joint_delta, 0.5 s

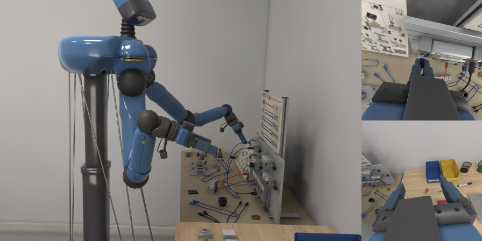R joints 72 9 138 70 -103 -33, 375 -469 498, 92 13 -37, 14 -99 0, 94. L joints 38 44 58 20 -76 -38, 668 579 287, 54 0 -84, 0 -100 0, 12. Torso joints 820. Base. Camera 281 -1645 785, -1 99 -17, 100 1 3

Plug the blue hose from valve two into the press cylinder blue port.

R493500500493502500500 L494517466500523500488 B500500500
